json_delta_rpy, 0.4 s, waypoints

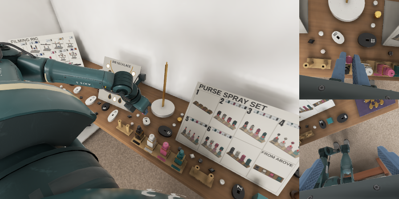R 373 -242 413, 0 0 -100, 0 -100 0, 110. L 394 364 171, 41 0 -91, 1 -100 0, 14. Base. Head 42 42. Camera 92 56 623, 55 50 -67, 67 -74 0

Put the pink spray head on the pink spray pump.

{"right": {"position": {"x": -0.1, "y": 0.1, "z": 0.0}}, "left": {"position": {"x": 0.0, "y": 0.1, "z": 0.0}, "grip": 0.00}, "base": {"forward": 3.8, "left": -65.4, "turn_left": 2.1}, "head": {"pan": -0.1, "tilt": 0.0}}
